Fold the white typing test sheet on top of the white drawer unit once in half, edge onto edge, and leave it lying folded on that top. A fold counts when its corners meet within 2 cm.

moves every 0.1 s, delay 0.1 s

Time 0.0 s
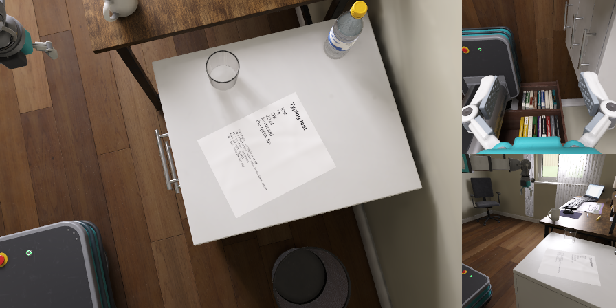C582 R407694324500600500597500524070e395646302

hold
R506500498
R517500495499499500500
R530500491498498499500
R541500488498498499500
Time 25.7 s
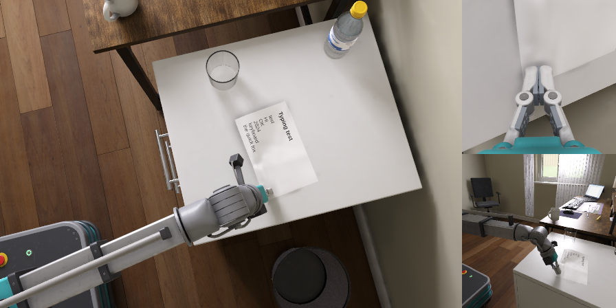C582 R523758264547586519580449532000e478716246

R500495500503500494500
R499489499505500488514
R495483498506500485500
R492482497506500484532
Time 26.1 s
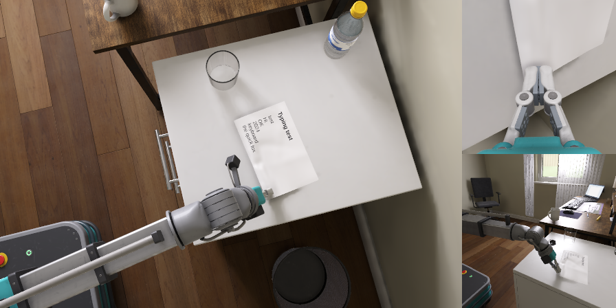C582 R523754264559577524572437529001e471716243

R487480495507500484500
R484478494507500484540
R481477492506500484534
R479476491506500485540
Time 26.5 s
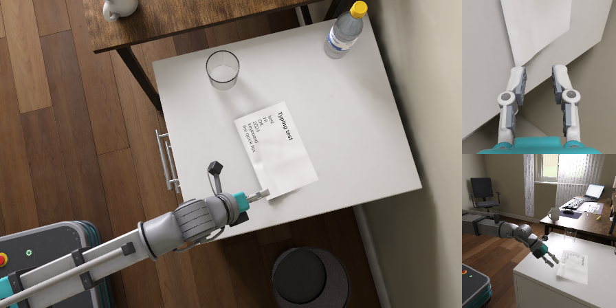C582 R517746262574561530557421523029e460717239

R480475492507500485534
R483476493506500486528
R487482495505500488500
R492487497503500492500
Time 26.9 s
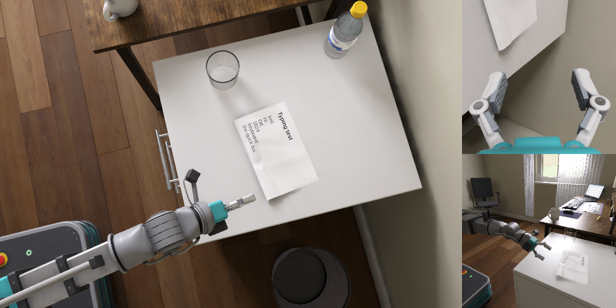C582 R509736258585541534538409515063e446716233

R496493499501500496500
R499497500
hold
hold
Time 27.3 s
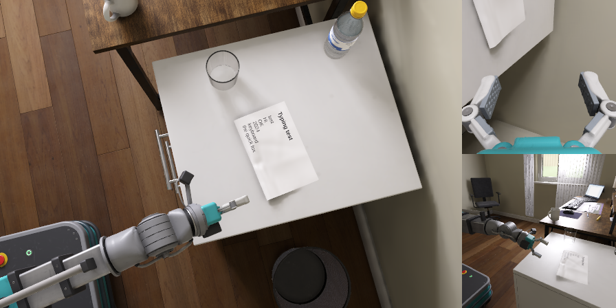C582 R507734258587536535533407514070e442716231

hold
hold
hold
hold
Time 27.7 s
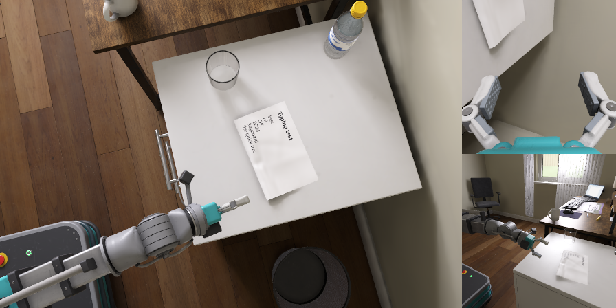C582 R507734258587536535533407514070e442716231

hold
hold
hold
hold
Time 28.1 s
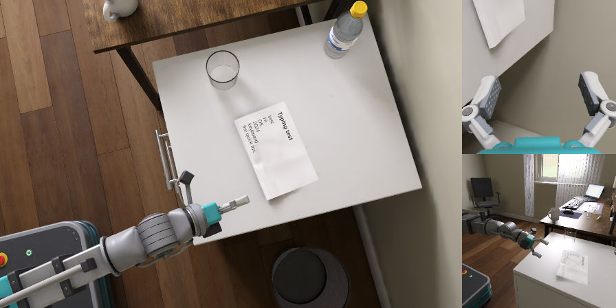C582 R507734258587536535533407514070e442716231

hold
hold
hold
hold
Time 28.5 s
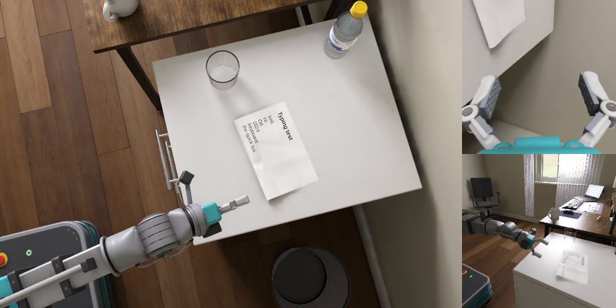C582 R507734258587536535533407514070e442716231

done
